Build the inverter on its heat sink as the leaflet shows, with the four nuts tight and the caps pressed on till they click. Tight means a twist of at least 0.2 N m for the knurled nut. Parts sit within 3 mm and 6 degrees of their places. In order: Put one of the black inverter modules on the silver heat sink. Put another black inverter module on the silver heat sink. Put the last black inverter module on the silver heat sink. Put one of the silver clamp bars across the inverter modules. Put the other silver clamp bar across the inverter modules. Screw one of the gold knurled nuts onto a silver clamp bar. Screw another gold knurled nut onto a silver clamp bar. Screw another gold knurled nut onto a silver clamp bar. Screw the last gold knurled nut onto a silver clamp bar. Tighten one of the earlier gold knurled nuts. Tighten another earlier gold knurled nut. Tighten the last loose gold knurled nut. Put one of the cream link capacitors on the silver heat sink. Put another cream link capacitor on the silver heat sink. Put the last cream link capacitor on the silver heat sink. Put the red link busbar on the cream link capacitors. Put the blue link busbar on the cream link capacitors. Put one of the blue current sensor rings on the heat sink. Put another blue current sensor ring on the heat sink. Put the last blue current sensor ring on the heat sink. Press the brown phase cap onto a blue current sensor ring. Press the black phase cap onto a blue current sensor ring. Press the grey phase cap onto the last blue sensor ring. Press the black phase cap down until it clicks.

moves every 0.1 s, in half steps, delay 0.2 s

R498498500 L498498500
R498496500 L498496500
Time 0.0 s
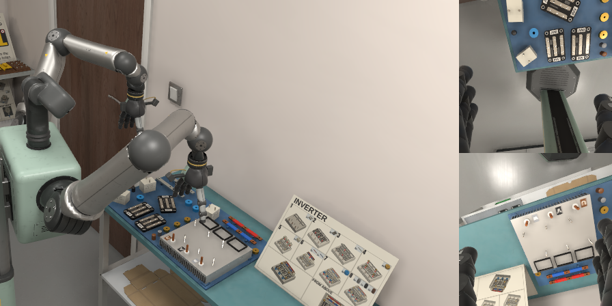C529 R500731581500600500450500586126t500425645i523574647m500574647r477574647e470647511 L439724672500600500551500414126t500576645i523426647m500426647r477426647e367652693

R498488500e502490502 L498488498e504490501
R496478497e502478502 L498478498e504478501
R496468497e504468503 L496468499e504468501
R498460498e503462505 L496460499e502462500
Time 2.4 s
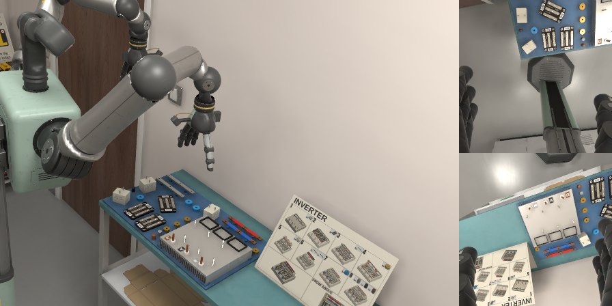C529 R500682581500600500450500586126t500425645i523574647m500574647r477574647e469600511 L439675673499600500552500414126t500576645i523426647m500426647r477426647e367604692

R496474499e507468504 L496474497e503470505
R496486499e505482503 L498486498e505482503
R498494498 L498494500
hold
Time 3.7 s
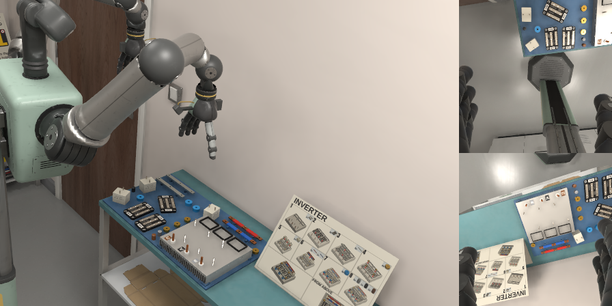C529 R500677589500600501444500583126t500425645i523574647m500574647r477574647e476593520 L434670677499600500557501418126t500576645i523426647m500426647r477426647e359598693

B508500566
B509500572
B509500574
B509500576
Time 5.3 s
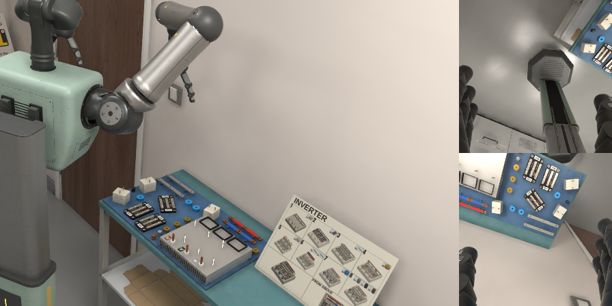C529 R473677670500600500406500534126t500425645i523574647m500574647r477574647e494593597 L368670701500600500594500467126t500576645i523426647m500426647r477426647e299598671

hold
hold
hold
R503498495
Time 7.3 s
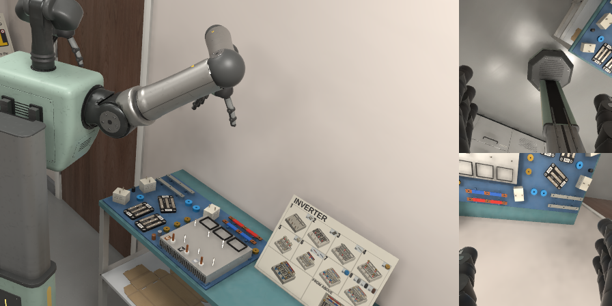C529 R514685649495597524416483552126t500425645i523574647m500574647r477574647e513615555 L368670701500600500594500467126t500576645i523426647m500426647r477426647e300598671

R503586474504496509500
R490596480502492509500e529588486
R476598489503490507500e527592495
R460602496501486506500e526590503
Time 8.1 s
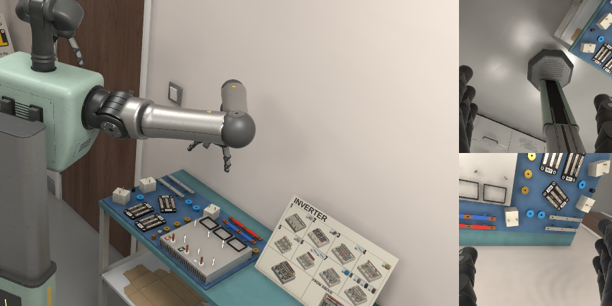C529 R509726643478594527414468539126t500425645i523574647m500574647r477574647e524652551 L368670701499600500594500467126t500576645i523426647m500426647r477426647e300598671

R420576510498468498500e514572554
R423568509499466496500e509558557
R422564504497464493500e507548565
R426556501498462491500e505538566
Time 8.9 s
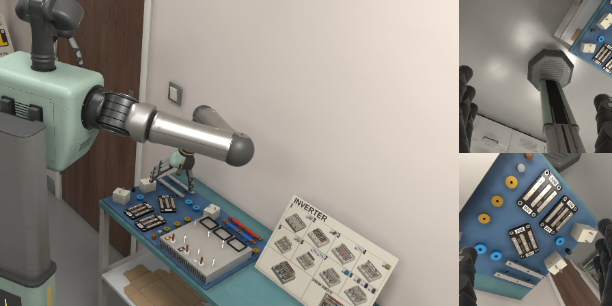C529 R478757646474596510404475490126t500425645i523574647m500574647r477574647e527675576 L368670701499600500594500467126t500576645i523426647m500426647r477426647e300598671

R465528491499464485500e496506560
R471526490499466485500e494504558
R479520492501468486500e491502553
R484516491500470488500e490498549
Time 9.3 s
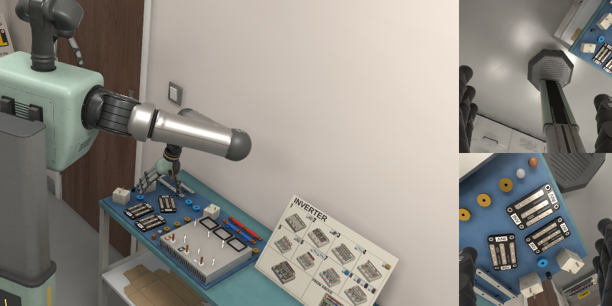C529 R469765645483598503408485464126t500425645i523574647m500574647r477574647e526676589 L368670701499600500594500467126t500576645i523426647m500426647r477426647e300598671

R489514492500474488500e491494545
R493512493500476488500e492496539
R497508493500480490500e491494535
R500506492500484492500e492490529
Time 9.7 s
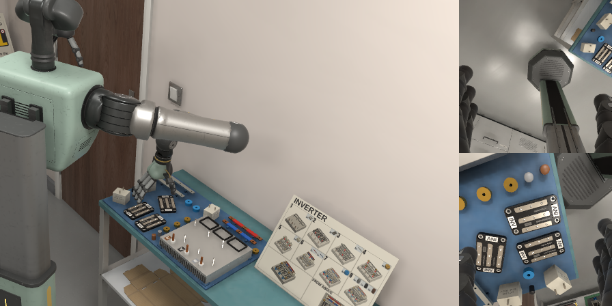C529 R467769643492600501417494445126t500425645i523574647m500574647r477574647e525676599 L368670701499600500594500467126t500576645i523426647m500426647r477426647e300598671

R501504494500486492500
R501502496499490494500
R498500498501494496500
R498500498500498498500
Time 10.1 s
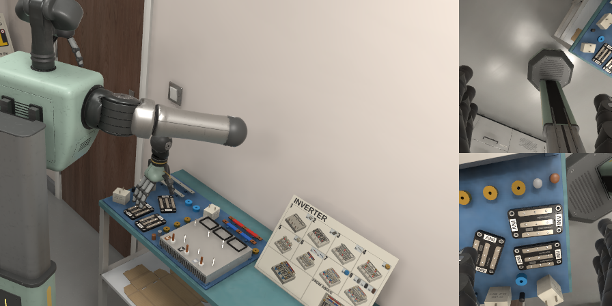C529 R467770642499600500424499435126t500425645i523574647m500574647r477574647e523674603 L368670701499600500594500467126t500576645i523426647m500426647r477426647e300598671

hold
hold
hold
hold
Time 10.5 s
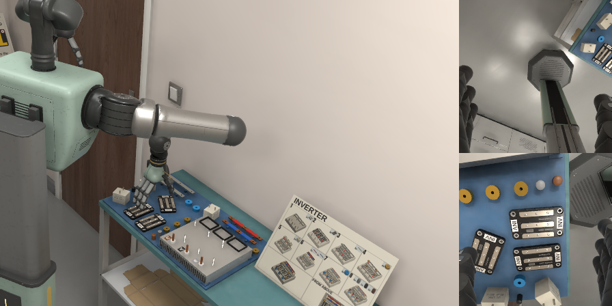C529 R467770642500600500425500434126t500425645i523574647m500574647r477574647e523675604 L368670701500600500594500467126t500576645i523426647m500426647r477426647e300598671

hold
R498498498
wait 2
R496512499t500502500i500498500m500498500r500498500
R494530501t500504500i500497500m500497500r500497500
R491548502t500507502i500497501m500497501r500497501
R489562504t500500499i500499500m500499500r500499500e488528518
R489566504t500501500
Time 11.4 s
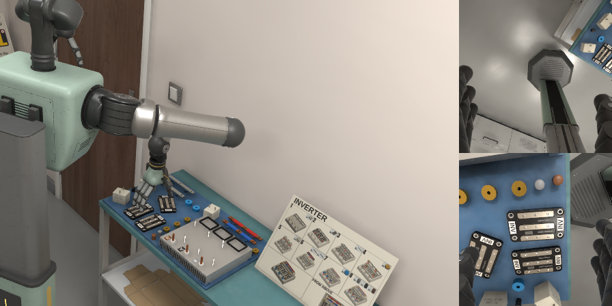C529 R466777643500600500425500434125t500429646i523571647m500571647r477571647e522678605 L368670701500600500594500467126t500576645i523426647m500426647r477426647e300598671

R491564504t500510503i500494502m500494502r500494502
R494550501t500500499i500500499m500500499r500500499
R496530499t500502500i500499500m500499500r500499500
R498514498t500509502i500496501m500496501r500496501
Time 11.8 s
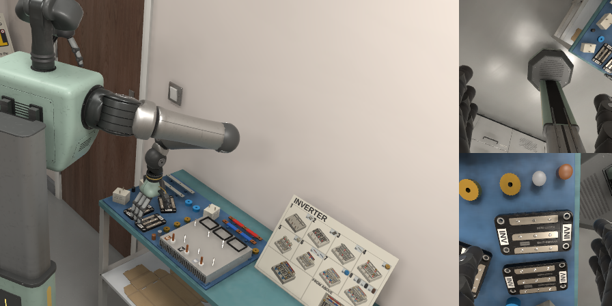C529 R464791644500600499425500434117t500433647i523568648m500568648r477568648e519685608 L368670701499600500594500467126t500576645i523426647m500426647r477426647e300598671

Rt500499500i500501500m500501500r500501500
Rt500496498i500501499m500501499r500501499
hold
R498500500
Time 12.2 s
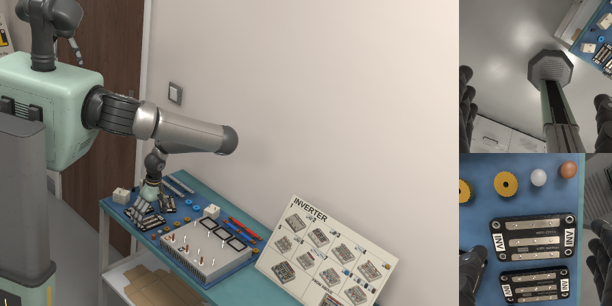C529 R464793644500600500425500434117t500434647i523568648m500568648r477568648e519686608 L368670701500600500594500467126t500576645i523426647m500426647r477426647e300598671

R498506500
R498516500t500499500
R500526500
R500530498
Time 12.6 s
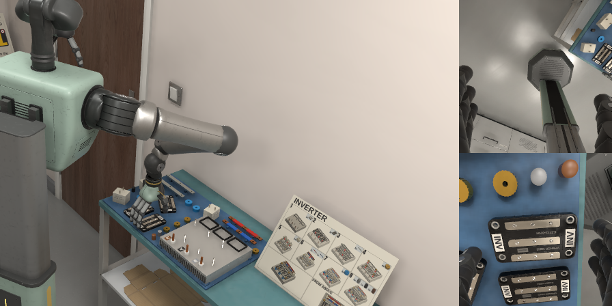C529 R464794644500600500425500434121t500430645i523569647m500569647r477569647e518687608 L368670701500600500594500467126t500576645i523426647m500426647r477426647e300598671

R499524496
R498514498
R500506498
hold
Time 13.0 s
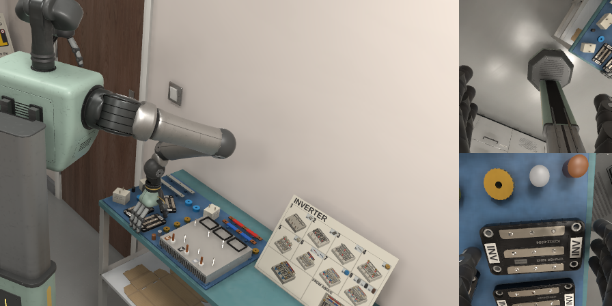C529 R464800644500600500425500434122t500429645i523569647m500569647r477569647e517690608 L368670701499600500594500467126t500576645i523426647m500426647r477426647e300598671

R498500498
Rt500502500i500498500m500498500r500498500
Rt500506500i500495500m500495500r500495500
Rt500509500i500492500m500492500r500492500
Rt500511500i500495500m500495500r500495500
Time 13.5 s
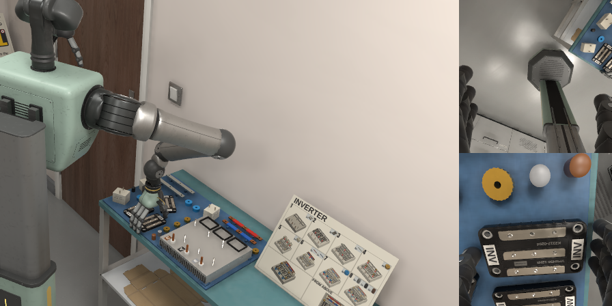C529 R464800644500600500425500434118t500430645i523566647m500566647r477566647e517690608 L368670701500600500594500467126t500576645i523426647m500426647r477426647e300598671

Rt500504501i500496500m500496500r500495500
Rt500499501i500501500m500501500r500499500
Rt500508503i500495501m500495501r500495501
Rt500521503i500489502m500489502r500490502
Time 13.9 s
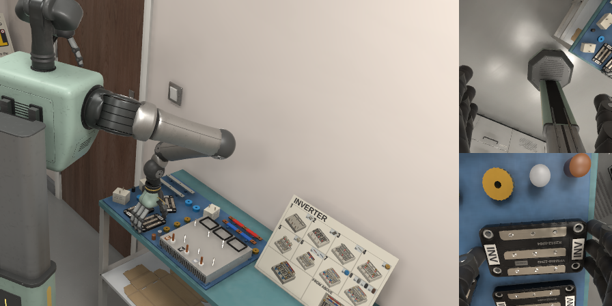C529 R464800644500600500425500434109t500435645i523561647m500561647r477561647e517690608 L368670701500600500594500467126t500576645i523426647m500426647r477426647e300598671

Rt500530502i500484502m500484502r500485502
hold
Rt500530501i500483501m500484501r500484501
Rr500483501
hold
Rt500530500m500484501r500484501
hold
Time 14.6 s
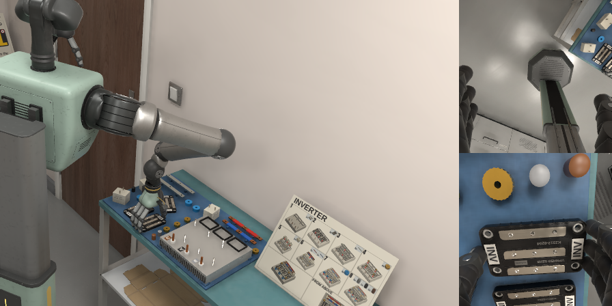C529 R464800644500600500425500434104t500437645i523559647m500559647r477559647e517690608 L368670701500600500594500467126t500576645i523426647m500426647r477426647e300598671

R500496498
R500490500t500529501i500485501m500485501r500485501
R500476500t500527501i500486501m500486501r500486501
R498462500t500523502i500488501m500488501r500488501
R498458500
R498466500t500522502
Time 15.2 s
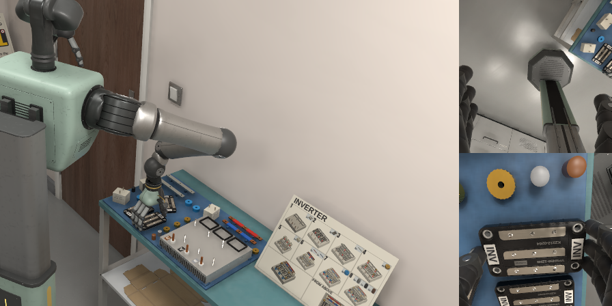C529 R464795644500600500425500434104t500437645i523559647m500559647r477559647e518688608 L368670701499600500594500467126t500576645i523426647m500426647r477426647e300598671

R498480498m500488501
hold
hold
hold
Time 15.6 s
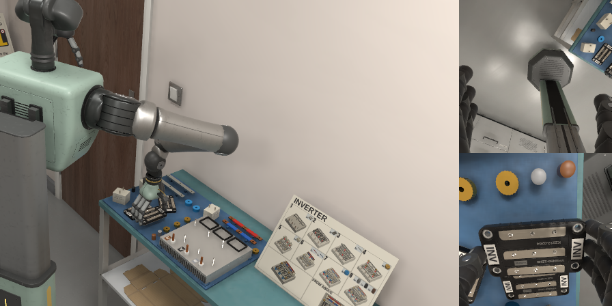C529 R464791644500600500425500434104t500437645i523559647m500559647r477559647e519686608 L368670701500600500594500467126t500576645i523426647m500426647r477426647e300598671

R498486500
R498472498
R503454496e506474501
R507442493e514464493
R522442482
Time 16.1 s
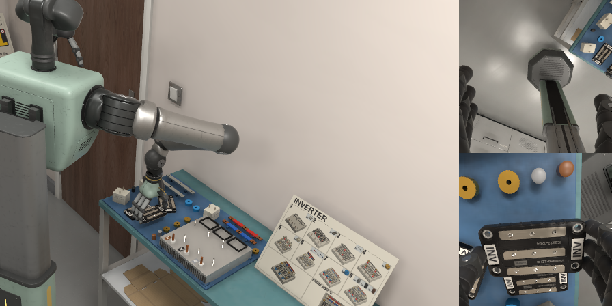C529 R464787644500600500425500434104t500437645i523559647m500559647r477559647e520683607 L368670701499600500594500467126t500576645i523426647m500426647r477426647e300598671

R539452467
R559466453
R571482443500498500500
R580488437
